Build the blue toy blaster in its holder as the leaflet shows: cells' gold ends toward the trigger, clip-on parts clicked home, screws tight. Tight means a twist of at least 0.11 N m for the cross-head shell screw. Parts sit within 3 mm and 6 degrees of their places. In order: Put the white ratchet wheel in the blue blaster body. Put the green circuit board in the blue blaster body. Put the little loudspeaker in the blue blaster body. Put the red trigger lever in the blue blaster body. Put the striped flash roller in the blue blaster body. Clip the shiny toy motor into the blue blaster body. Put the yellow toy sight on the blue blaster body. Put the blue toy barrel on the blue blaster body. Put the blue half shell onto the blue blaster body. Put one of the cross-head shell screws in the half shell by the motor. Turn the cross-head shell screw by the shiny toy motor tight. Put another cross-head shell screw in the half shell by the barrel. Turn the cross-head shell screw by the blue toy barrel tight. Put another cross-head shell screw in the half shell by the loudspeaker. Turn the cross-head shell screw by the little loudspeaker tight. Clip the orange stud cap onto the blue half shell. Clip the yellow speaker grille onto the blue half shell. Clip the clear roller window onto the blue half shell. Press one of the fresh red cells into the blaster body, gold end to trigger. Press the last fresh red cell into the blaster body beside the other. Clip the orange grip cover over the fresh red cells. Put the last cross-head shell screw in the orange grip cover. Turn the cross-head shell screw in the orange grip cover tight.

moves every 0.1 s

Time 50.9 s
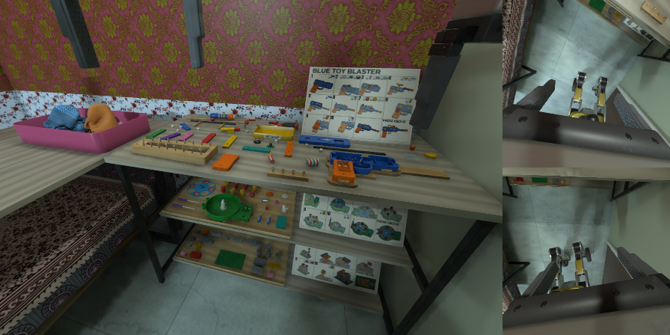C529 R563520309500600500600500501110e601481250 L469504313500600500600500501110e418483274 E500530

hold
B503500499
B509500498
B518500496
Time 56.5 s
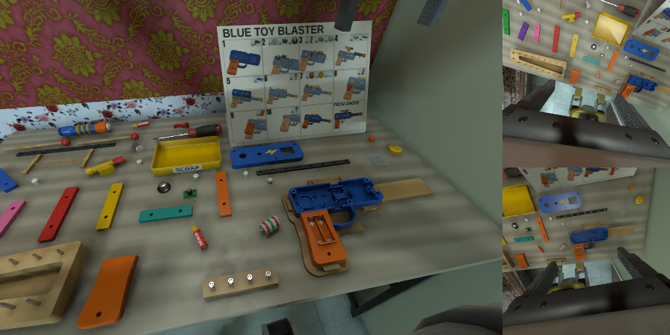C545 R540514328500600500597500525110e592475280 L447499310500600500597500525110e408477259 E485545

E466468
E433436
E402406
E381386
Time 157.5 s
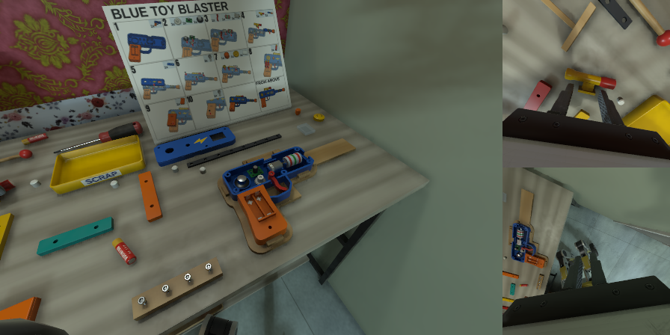C545 R582515284500600500589500454016e607478219 L376580305499600500560501580046e374532234 E512545

hold
L500500501500500500494
hold
L500500500500500500494
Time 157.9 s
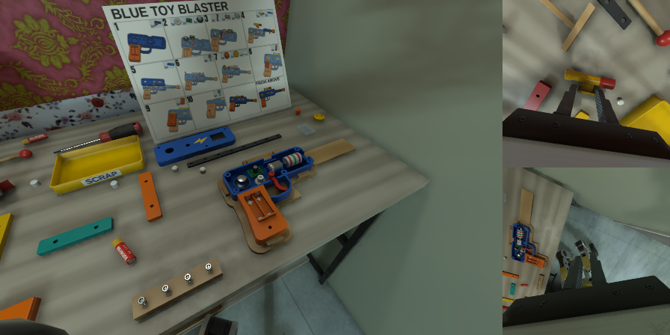C545 R582515284500600500589500454016e607478219 L376580306499600500560501580032e374532234 E512545

hold
L500500500500500500494
hold
L500500500500500500494
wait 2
L500494500
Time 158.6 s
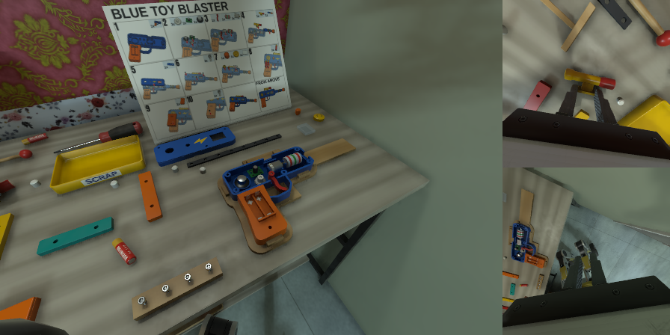C545 R582515284500600500589500454016e607478219 L376580306499600500560501580031e374532234 E512545

L500487500
L500480500
L501476500
L507473500500501500500
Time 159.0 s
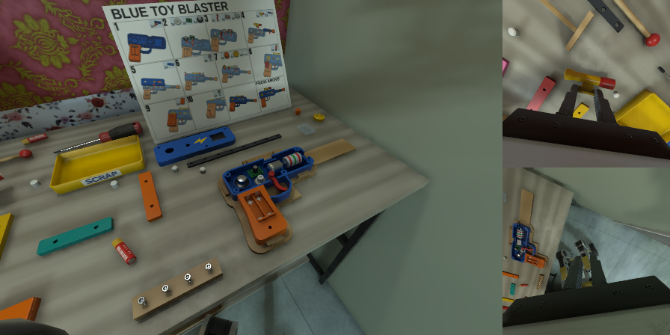C545 R582515284500600500589500454016e607478219 L377572306499600500560501580031e374531235 E512545

L516474501e500495507
L530483504500503500500e500489509
L541493506500504500500
L544496507500504499500
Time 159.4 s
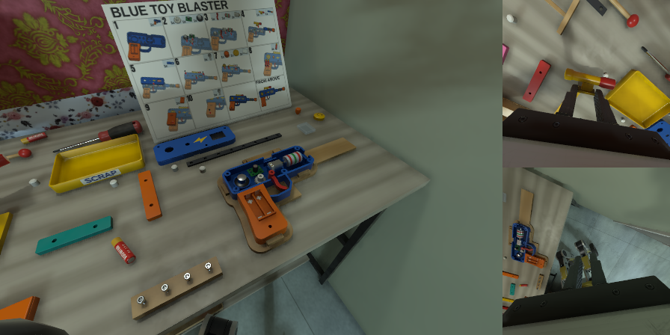C545 R582515284500600500589500454016e607478219 L389564307498600501563501578031e373528239 E512545

L543496507500505499500
L544497507499505499500
L545496507499504499500
L544496506500504499500
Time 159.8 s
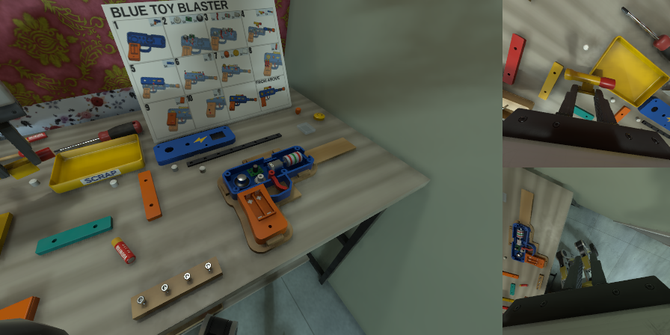C545 R582515284500600500589500454016e607478219 L408562310499600500568501573031e374529251 E512545

L544497506500505500500
L544497507500505500500
L544498507500504499500
L543498507500504499500e515502539
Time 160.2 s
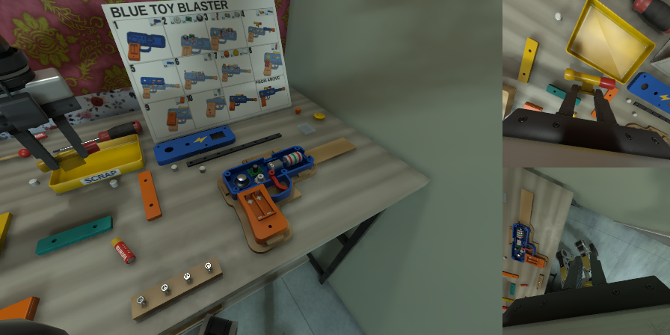C545 R582515284500600500589500454016e607478219 L428561313499600500573500568031e377531268 E512545

Re501498500 L544499507500505499500e518499540
L545500509500505499500
L544501510500504500500
Re500501500 L544502511500504500500e528497539
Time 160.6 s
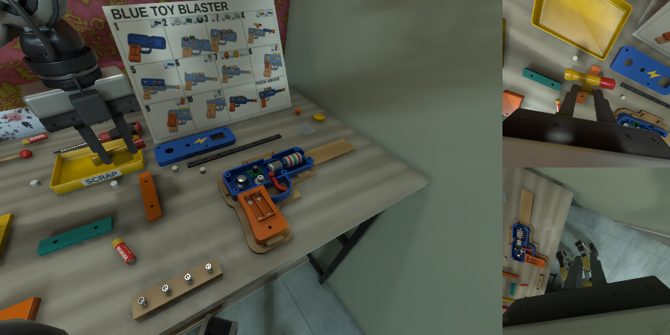C545 R582516284500600500589500454016e607478219 L447562317499600500578501563031e387532287 E512545

L544502512500504499500e529492534
L544501512500504499500e530486530
L544502512501504499500e533484528
L544501511501504500500e534489526
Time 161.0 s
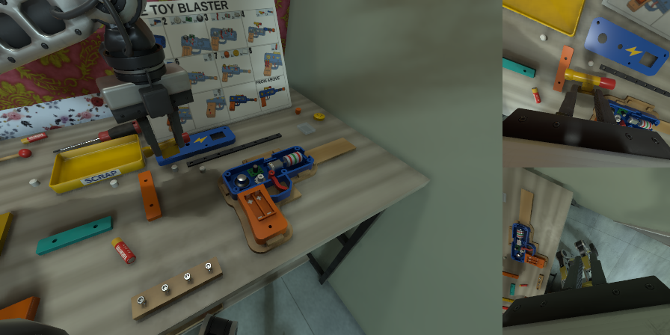C545 R582515284500600500589500454016e607477219 L467562322500600500581501558031e401527301 E512545

L544500510500505500500e537492525
L543501510500505499500e537489521
L543501511501504499500e536488517
L543503510501504500500e539494516
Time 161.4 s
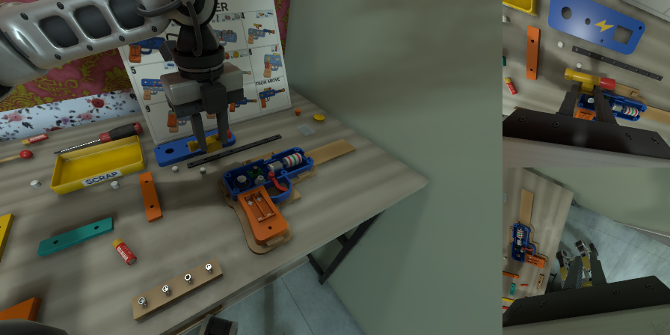C545 R582516284500600500589500454016e607478219 L486563327500600500585500553031e417523311 E512545

L543504510500504500500e540498514
L543503510500504499500
L541502510500504499500
L532502508500503500500
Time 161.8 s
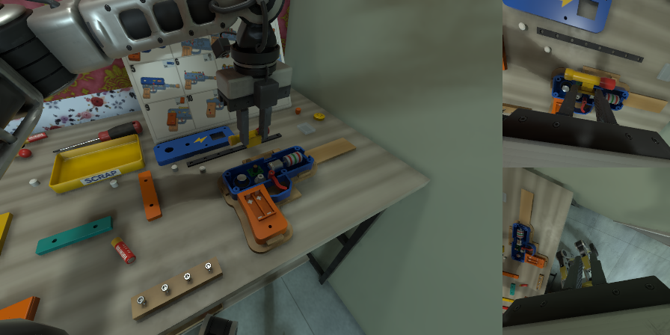C545 R582515284500600500589500454016e607478219 L505563331500600499588501547031e436521316 E512545

L521502505501502500500
L511504502501501499500
L504506500
L501509499
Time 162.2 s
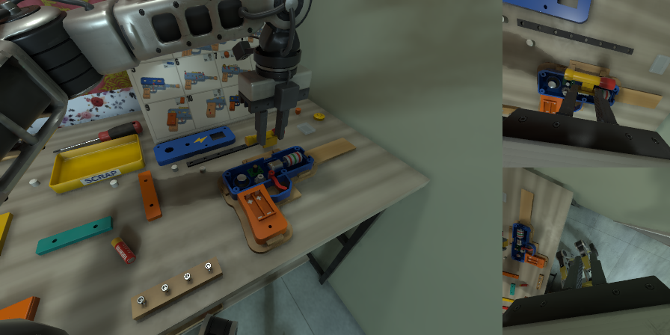C545 R582515284500600500589500454016e607478219 L511565332500600500589500546031e441522317 E512545

L500511499
L500512500
L500512500
L499509500
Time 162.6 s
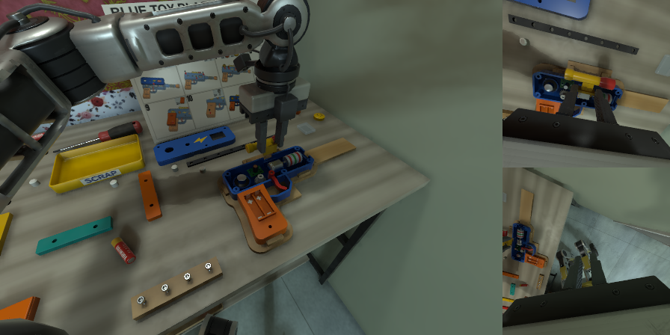C545 R582515284500600500589500454016e607478219 L511570332500600500589500546031e441524317 E512545

L499506500
L500503500
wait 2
L500500500
L500501500
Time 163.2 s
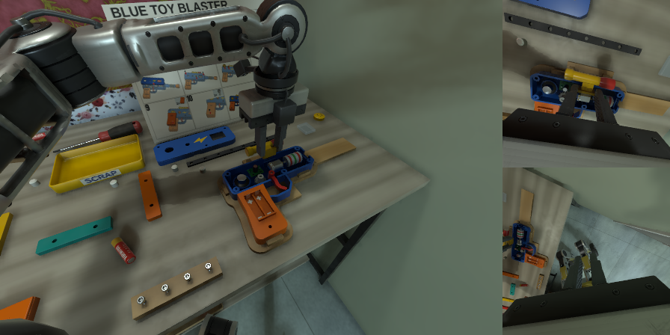C545 R582515284500600500589500454016e607478219 L511572332500600500589500546031e441525317 E512545

L500503500
L500504501
L500504501
L500503501
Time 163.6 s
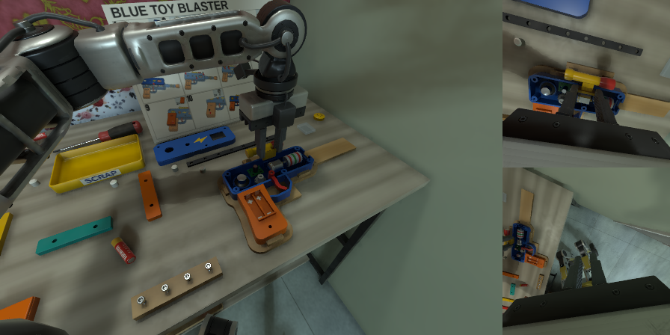C545 R582515284500600500589500454016e607478219 L511573332500600500589500546031e441526317 E512545

L500503500
L500503500
L499503500
L499503500
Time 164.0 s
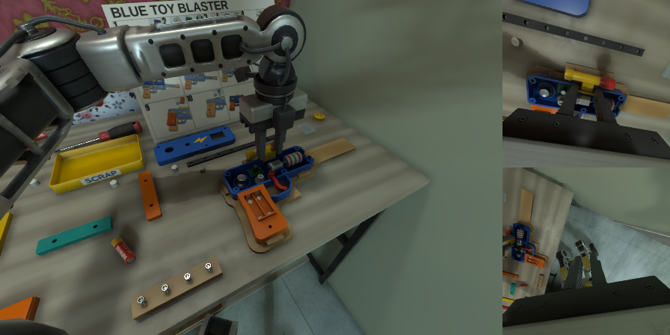C545 R582515284500600500589500454016e607478219 L511575332500600500589500546031e441527317 E512545

L500504500
L500504500
hold
L500502500
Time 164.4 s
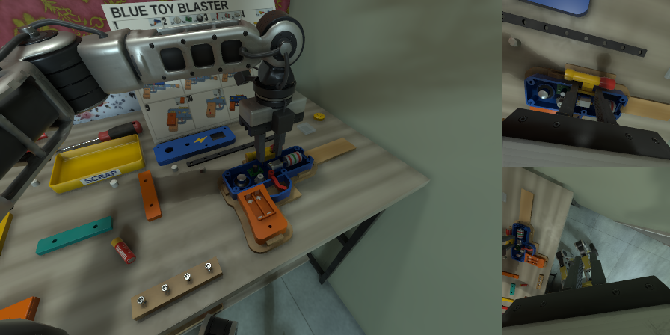C545 R582515284500600500589500454016e607478219 L511576332500600500589500546031e441527317 E512545

hold
L500501500
hold
hold
L500501500500500500514
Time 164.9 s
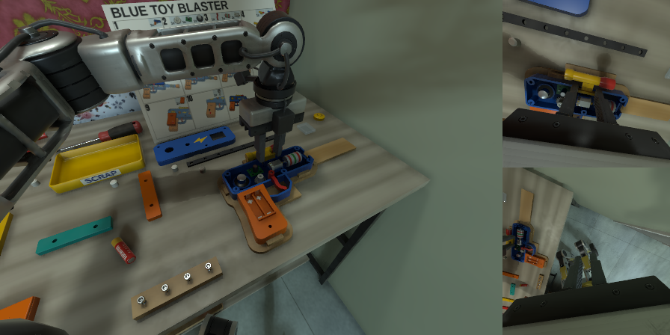C545 R582515284500600500589500454016e607478219 L511576332500600500589500546031e441527317 E512545

L500501500500500500506
hold
hold
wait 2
L500487499
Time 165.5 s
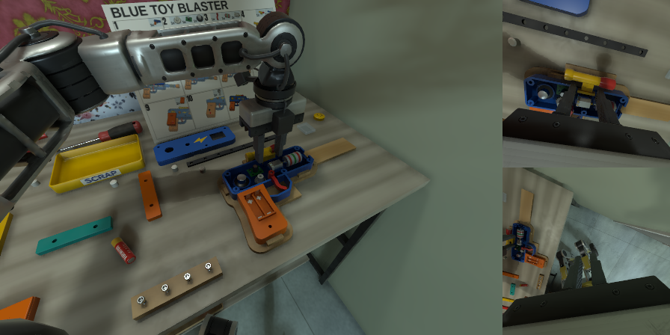C545 R582515284500600500589500454016e607478219 L511576332500600500589500546037e441527317 E512545

L499475499
L492470499500499500500
L483472499500496500500
L469480497501492500500
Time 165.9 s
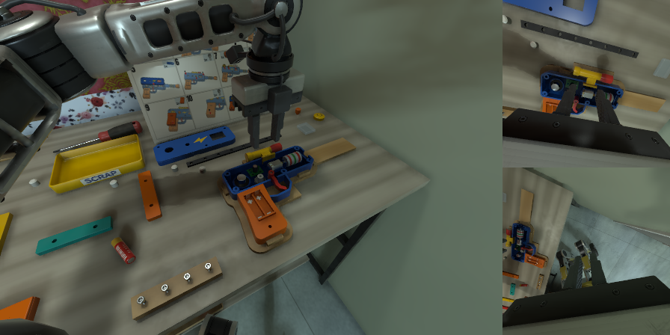C545 R582515284500600500589500454016e607478219 L507565332500600500588500548037e438522317 E512545

L458489494501490501500
L454494494501489501500
L454495495501488500500
L454494495501488500500e458498482
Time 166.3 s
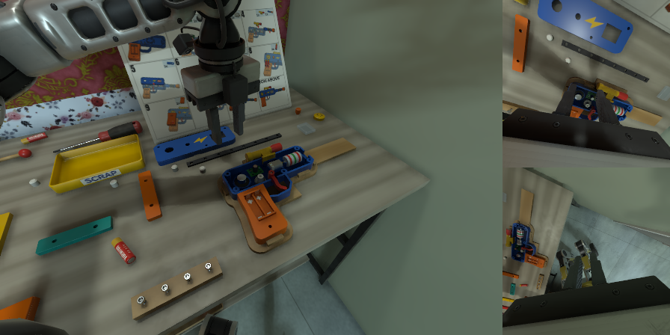C545 R582515284500600500589500454016e607478219 L488561329500600502578499562037e420522312 E512545

L453494494501489501500e460497479
L454494494501489501500
L454495495501489501500
L454496496501488501500
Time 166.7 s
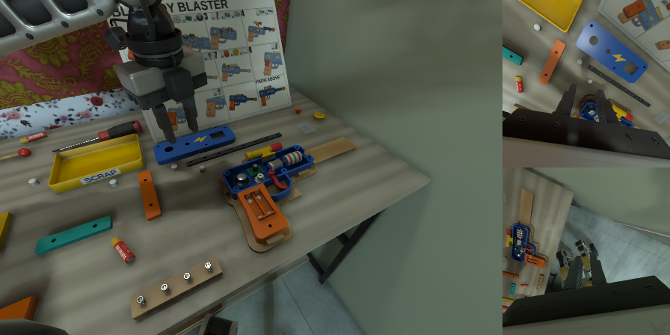C545 R582514284500600500589500454016e607478219 L467558327498600504567498574037e402521301 E512545

L454497497501488500500
L453498499502488500500
L452499502503488500500
L452500503502488500500
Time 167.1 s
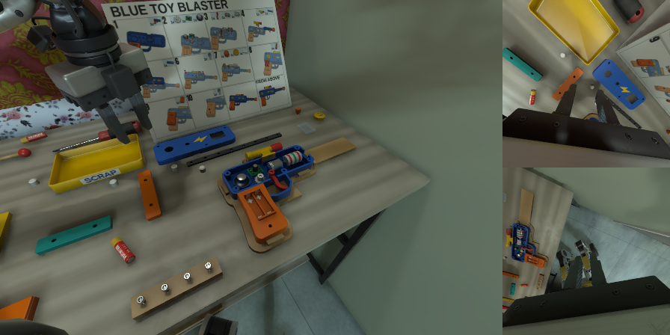C545 R582515284500600500589500454016e607478219 L446557327498600507552495586037e388525288 E512545

L452500503502488500500
L452500503503488500500
L452500503503488499500
L453500503503488499500
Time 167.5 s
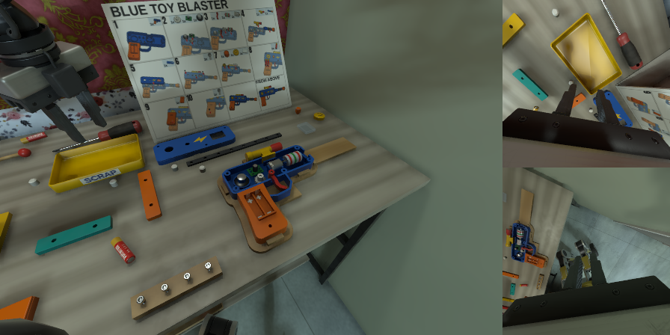C545 R582515284500600500589500454016e607478219 L425557328498599511535491593037e380528273 E512545

L453500503503488500500
L453501503502488500500
L453501503502488500500
L453500503503488500500
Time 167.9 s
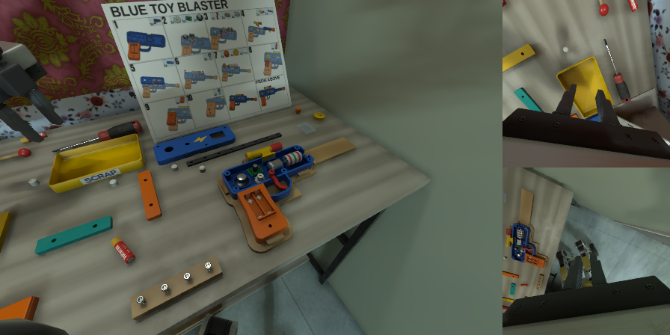C545 R582515284500600500589500454016e607478219 L404557329496599514517487598037e376531262 E512545

L453499503503488499500
L453500502503488499500
L452501501503487500500
L452501502503487500500
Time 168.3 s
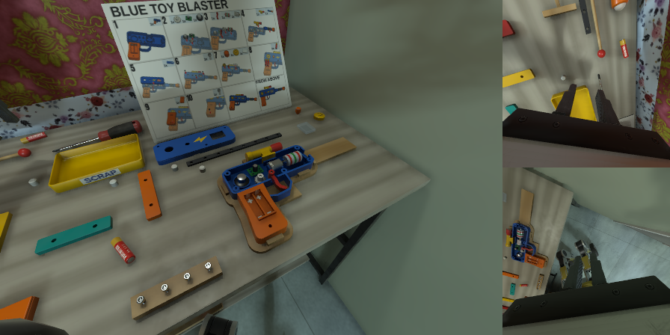C545 R582515284500600500589500454016e607478219 L383557330495598517498483598037e374532255 E512545

L453500503503488500500
L454500503503488500500
L453500503502488500500
L452501502502488500500
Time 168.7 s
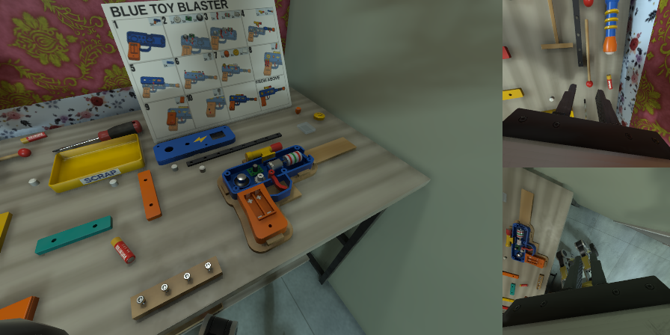C545 R582515284500600500589500454016e607478219 L362557331492598520480479596037e374532254 E512545

L452502502503488500500
L453501503503488500500
L453501503503488500500
L456504501503490500500
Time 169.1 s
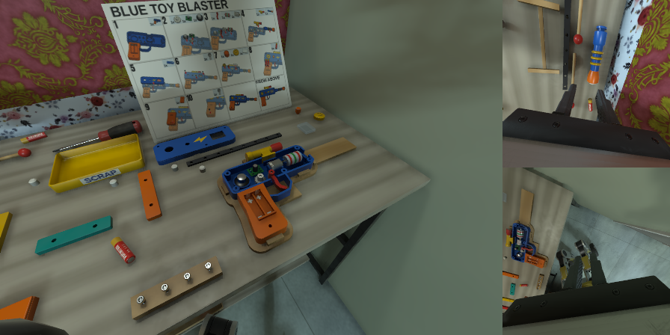C545 R582515284500600500589500454016e607478219 L341558332490597522462476589037e375531259 E512545

L458510499502493500500
L461518495501496500500
L466524491
L474521491
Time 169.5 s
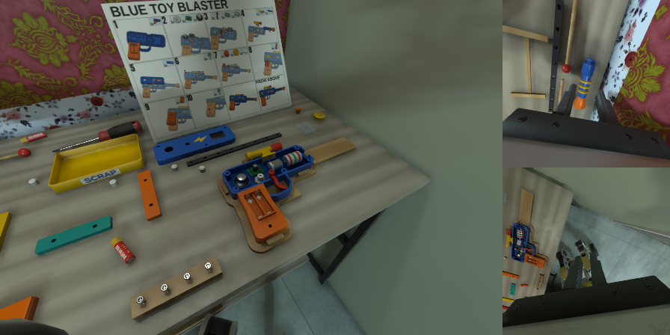C545 R582515284500600500589500454016e607478219 L324566329489597523456475586037e376530264 E512545

L482513494
L491506498
hold
hold
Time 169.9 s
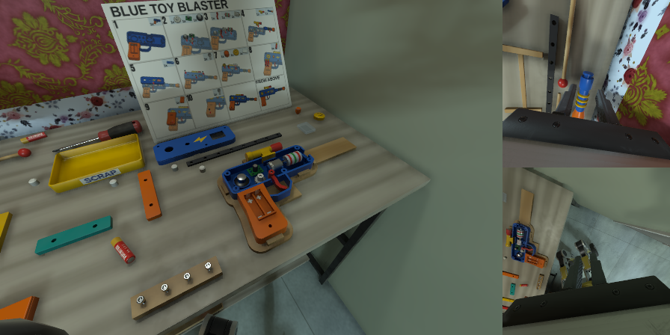C545 R582515284500600500589500454016e607478219 L319569328489597523456474586037e377530267 E512545

hold
L500503500500500500504
L500507501
L499510503
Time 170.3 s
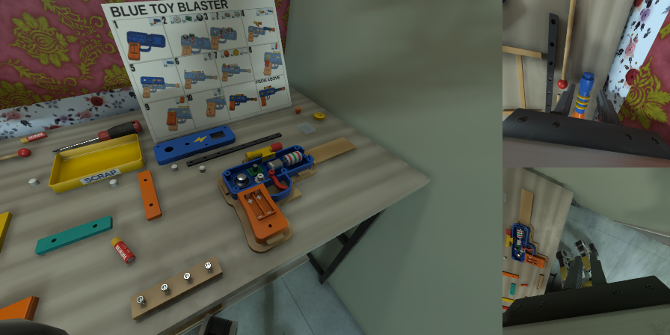C545 R582515284500600500589500454016e607478219 L319571328488597523456474586041e377531266 E512545

L498512503500499501500
L499513503
L498513502
L499513504
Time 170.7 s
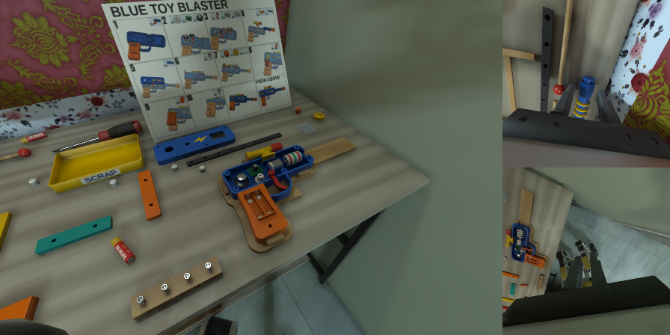C545 R582515284500600500589500454016e607478219 L318577329487597523455474586041e377532267 E512545

L499513504
L499510503
L499507502
hold
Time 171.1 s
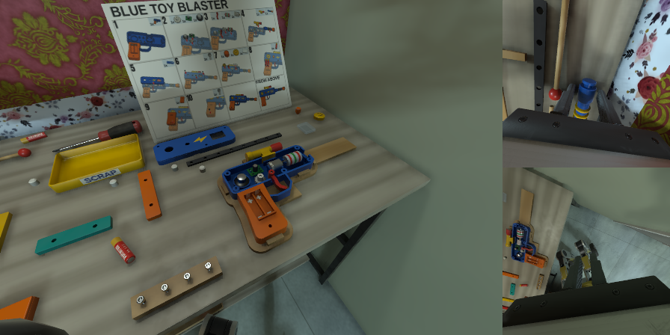C545 R582515284500600500589500454016e607478219 L318581331487597523456474586041e378532269 E512545

hold
hold
hold
L500500500500500500494
hold
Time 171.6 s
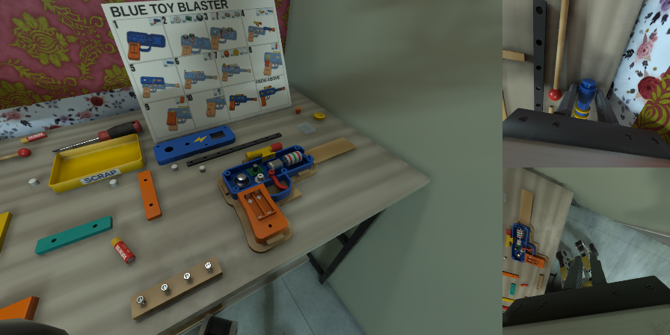C545 R582515284500600500589500454016e607478219 L318581331487597523456474586035e378532269 E512545

L500500500500500500494
hold
L500500500500500500494
hold
L500500500500500500494
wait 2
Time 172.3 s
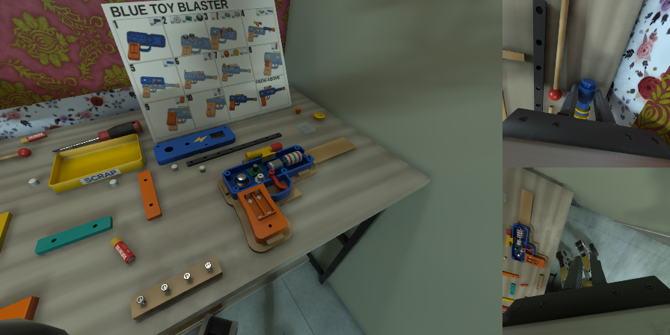C545 R582515284500600500589500454016e607478219 L318581331487597523456474586029e378532269 E512545

L501489496
L503477493
L507467490
L511463489
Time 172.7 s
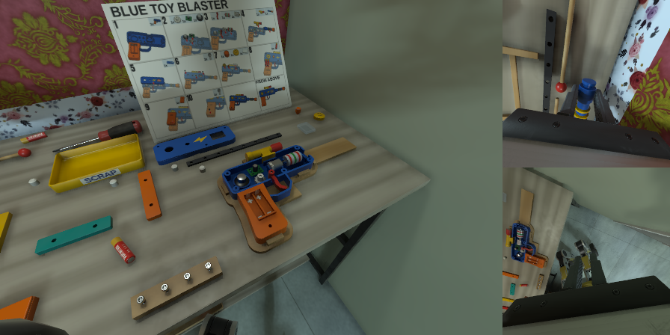C545 R582515284500600500589500454016e607478219 L319572328487597523456474586029e376531264 E512545

L517466490
L523472491
L531482494
L539491496
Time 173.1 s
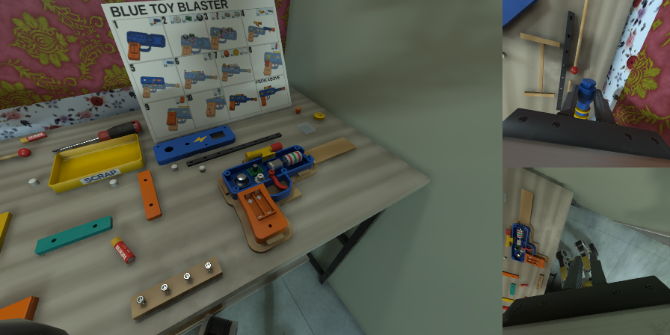C545 R582515284500600500589500454016e607478219 L329560324487596523456473586029e374531254 E512545

L544497496e496503476
L542499496e498504481
L527499498
hold
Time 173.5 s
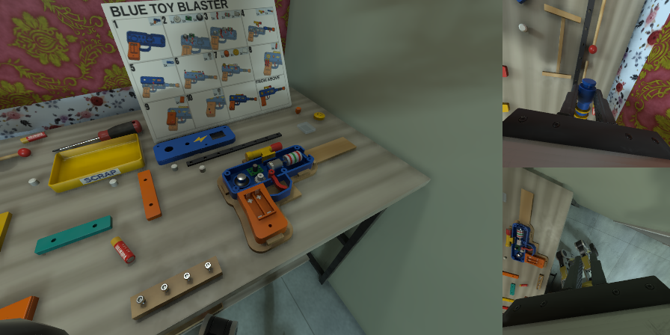C545 R583518286500600500589500454016e608481221 L346561325487596523456473586029e374535248 E512545

hold
L500501501500501499500
hold
hold
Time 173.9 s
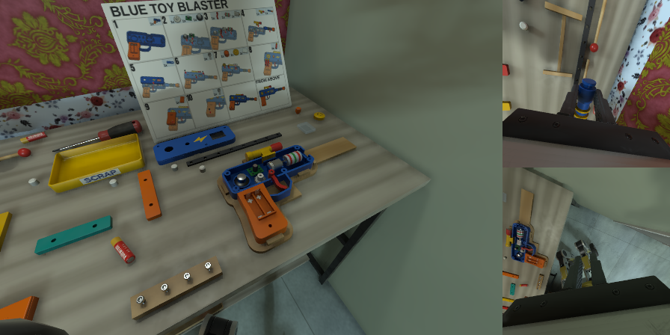C545 R583518286500600500589500454016e608481221 L346561325488597523456474586029e374535248 E512545

L512501499
L525500499
L535499498
L541499498
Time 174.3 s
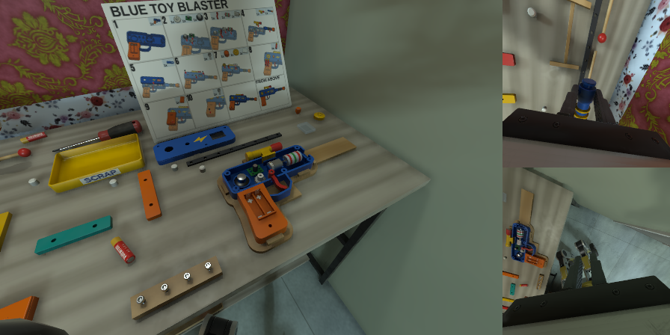C545 R583518286500600500589500454016e608481221 L356561324487596523456474586029e374534245 E512545

L544499497
L545499497e499503498
L545498497
L546498496
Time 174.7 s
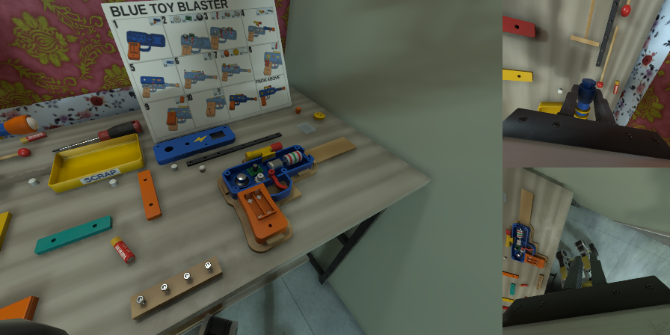C545 R583518286500600500589500454016e608481221 L376561323487596523456474586029e374535244 E512545

L546498496
L546499497
L546499497
L545500496
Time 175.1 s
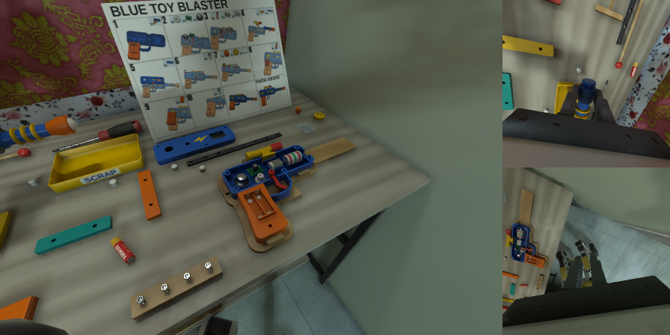C545 R583518286500600500589500454016e608481221 L396560321487596523456474586029e374534248 E512545

L545500497
L545500500
L545500503
L545500505
